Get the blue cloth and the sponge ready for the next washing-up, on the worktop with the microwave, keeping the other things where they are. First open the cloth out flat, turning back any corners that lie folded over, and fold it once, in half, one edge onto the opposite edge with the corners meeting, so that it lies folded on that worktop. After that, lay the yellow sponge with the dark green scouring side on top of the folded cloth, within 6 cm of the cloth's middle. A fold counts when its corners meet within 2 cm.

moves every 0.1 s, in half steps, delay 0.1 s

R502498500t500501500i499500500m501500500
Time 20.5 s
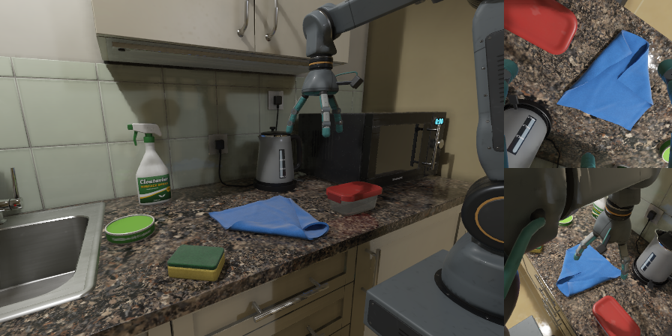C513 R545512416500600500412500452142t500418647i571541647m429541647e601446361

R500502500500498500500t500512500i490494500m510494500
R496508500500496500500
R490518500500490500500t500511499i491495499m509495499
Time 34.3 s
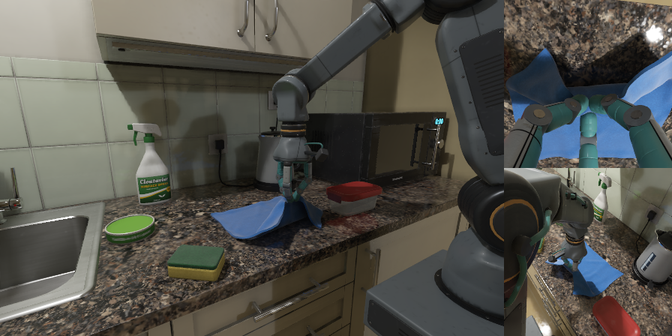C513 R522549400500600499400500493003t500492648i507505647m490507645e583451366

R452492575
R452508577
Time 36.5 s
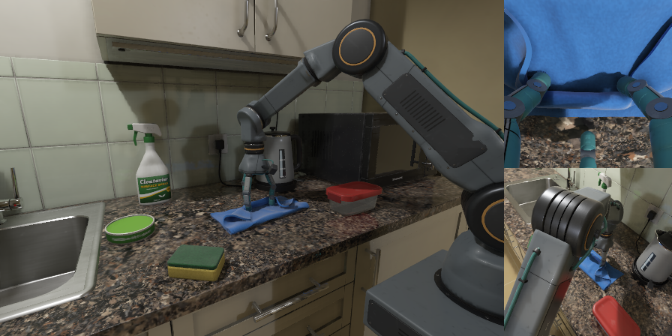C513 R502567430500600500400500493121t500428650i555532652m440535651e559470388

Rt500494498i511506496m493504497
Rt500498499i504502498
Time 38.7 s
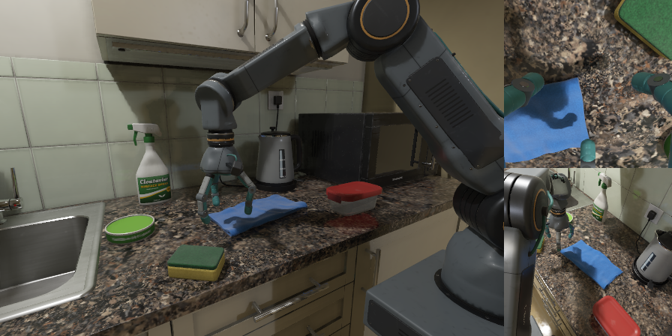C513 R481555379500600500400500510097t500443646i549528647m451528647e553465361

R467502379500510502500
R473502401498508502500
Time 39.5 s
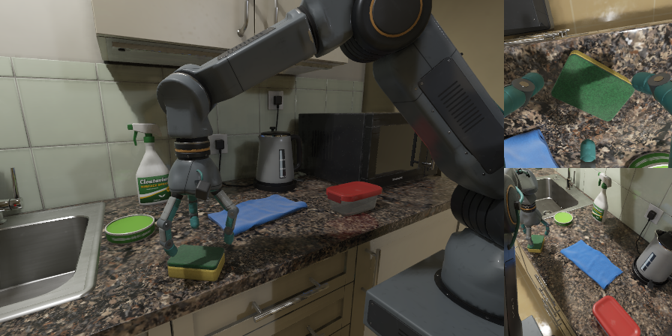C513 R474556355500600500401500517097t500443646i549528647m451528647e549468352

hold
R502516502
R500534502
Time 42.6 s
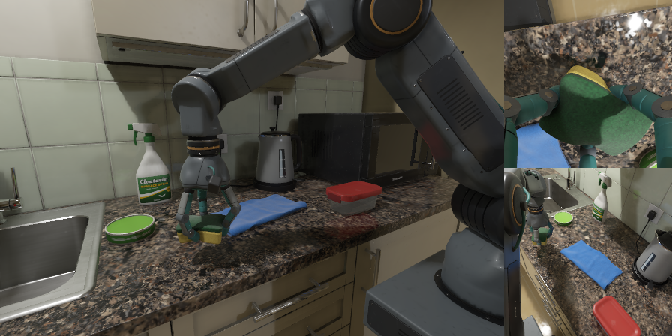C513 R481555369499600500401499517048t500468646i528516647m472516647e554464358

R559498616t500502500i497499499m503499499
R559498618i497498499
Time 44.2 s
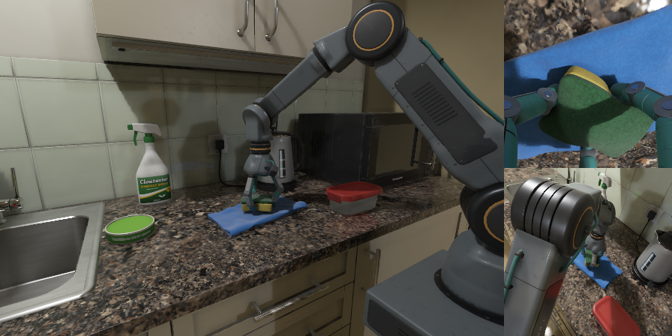C513 R506567421500600500401500517052t500467647i530517647m470517647e563465383

Rm504498499
Ri494497499m506497499
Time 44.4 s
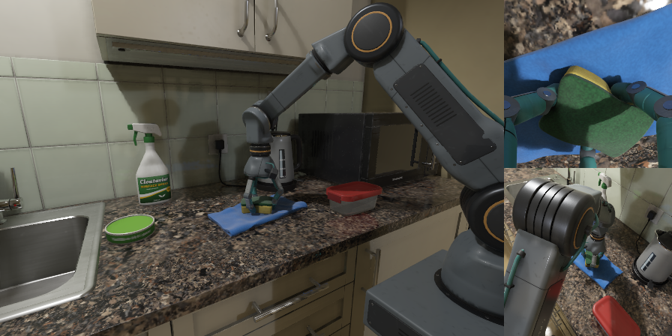C513 R506567421500600500401500517053t500466647i531517647m469517647e563465383

Rt500506498i492496498m508496498
Rt500507499i491495498m509495498
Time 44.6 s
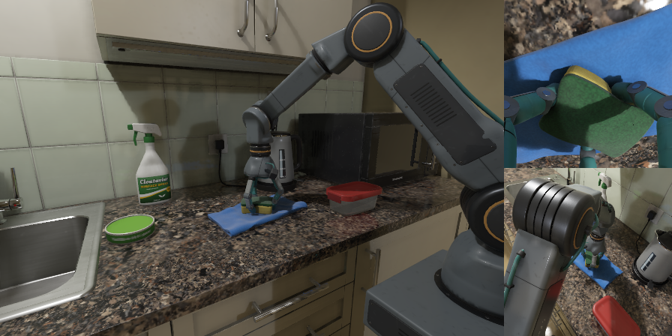C513 R506567421500600500401500517053t500466647i530518647m470518647e563465383

Rt500501500i497498499m503498499
Rt500489500i508505500m492505500
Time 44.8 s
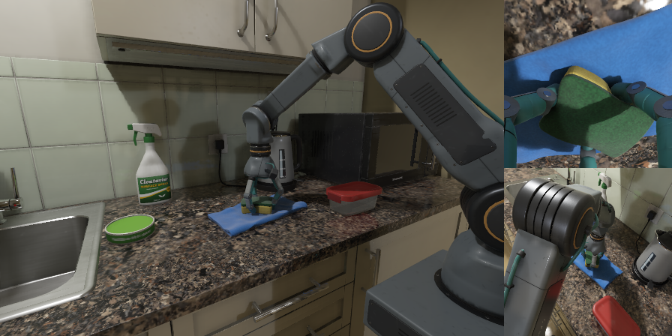C513 R506567421500600500401500517054t500465647i531518647m469518647e563465383

Rt500481500i515509500m485509500
Rt500483499i515509499m485509499
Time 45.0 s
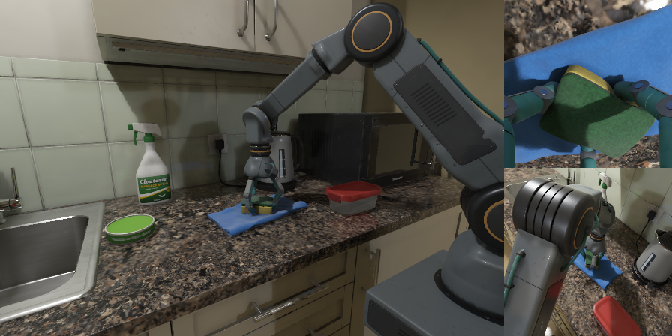C513 R506567421500600500401500517077t500453647i540523647m460523647e563465383

Rt500488499i512507499m488507499
Rt500496499i505503499m495503499
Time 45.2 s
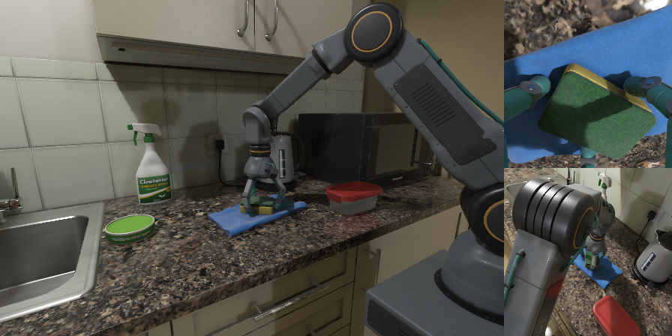C513 R506567421500600500401500517092t500446646i547527647m453527646e563465383

Ri501500500m499500500
R502496500t500501500
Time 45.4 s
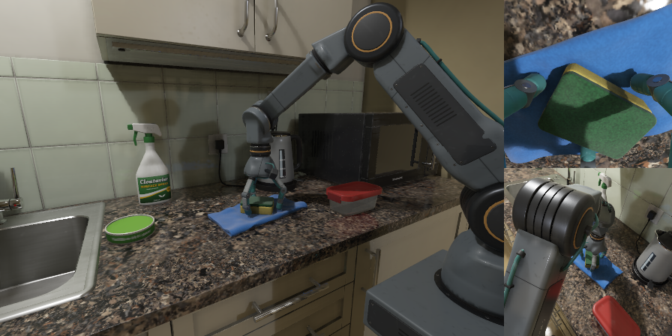C513 R506567421500600500401500517092t500446646i547527646m453527646e563465383

R502484500i499499500m501499500
R502464500
R502440498i499500500m501500500
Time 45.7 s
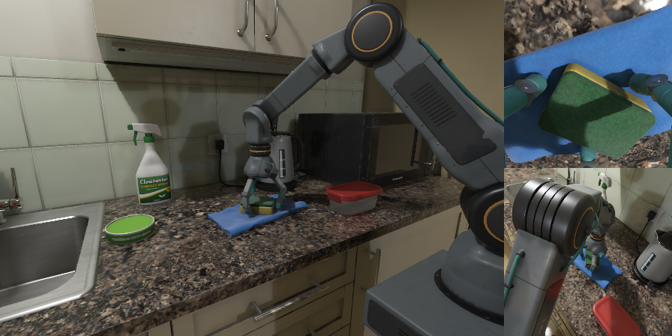C513 R506566421500600500401500517091t500446646i547527646m453527646e563464382

R506418496
R514406488
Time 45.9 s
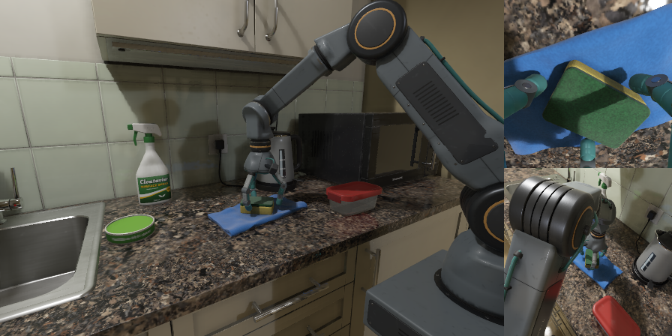C513 R506561421500600500401500517091t500446646i546527646m454527646e566462381

R527400481
R543402469
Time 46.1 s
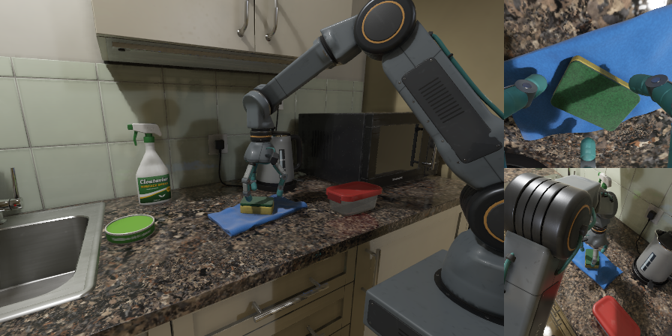C513 R508551419500600500401500517091t500446646i546527646m454527646e569459378

R557404460
R563412456
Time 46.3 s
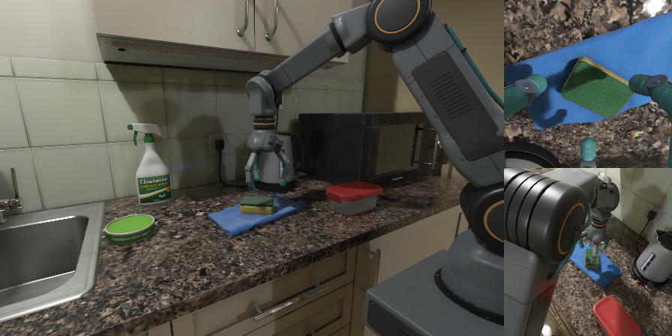C513 R512542416499600500401499517091t500446646i546527646m454527646e575456374

R561420456
R551438463
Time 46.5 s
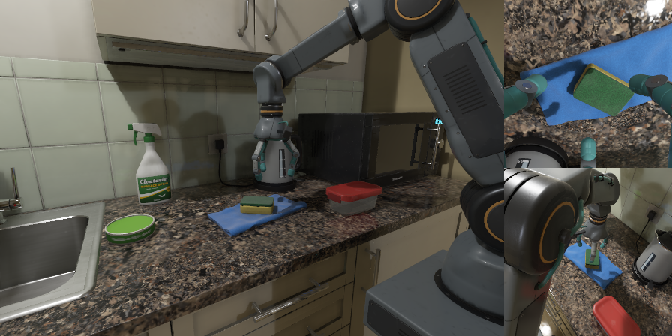C513 R517535412499600500401499517091t500446646i546527646m454527646e581452370

R537456475
R522474485
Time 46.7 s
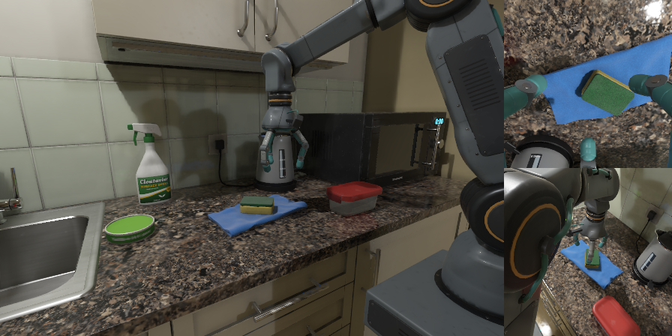C513 R520532410499600500401499517091t500446646i546527646m454527646e585450367

R510488494
hold
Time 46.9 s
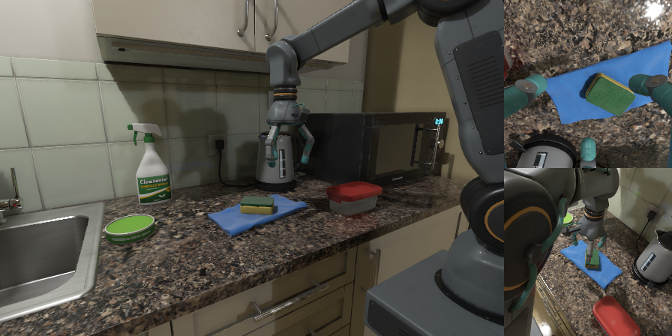C513 R522530409499600500401499517091t500446646i546527646m454527646e586450366

hold
hold
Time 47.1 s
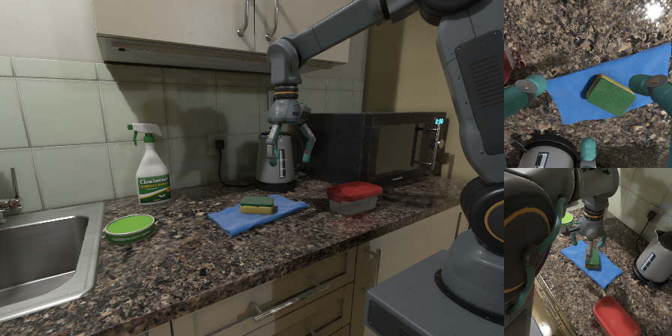C513 R522530409500600500401500517091t500446646i546527646m454527646e586450367

hold
hold
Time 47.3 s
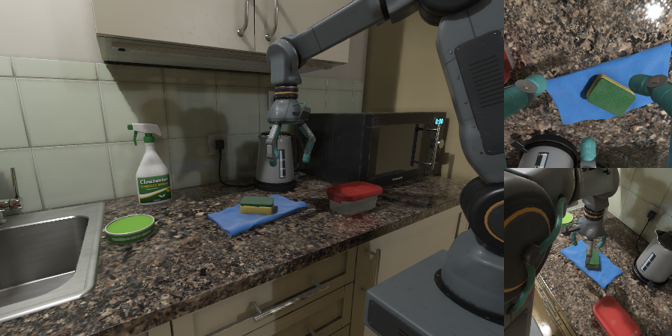C513 R522530409500600500401500517091t500446646i546527646m454527646e586450367

hold
hold
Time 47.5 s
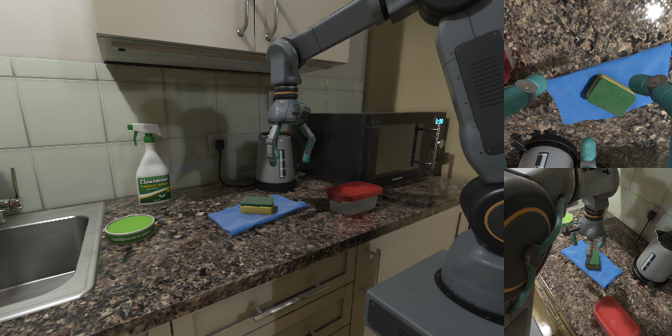C513 R522530409500600500401500517091t500446646i546527646m454527646e586450367

hold
hold
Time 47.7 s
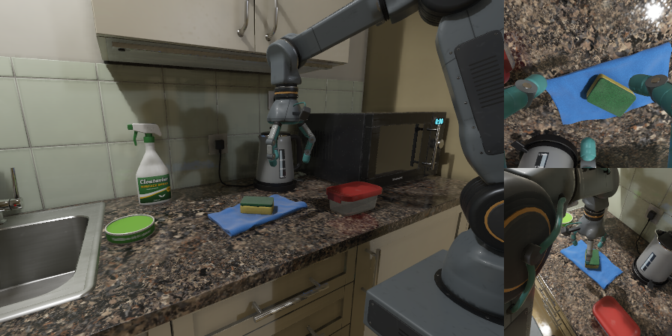C513 R522530409500600500401500517091t500446646i546527646m454527646e586450367

done
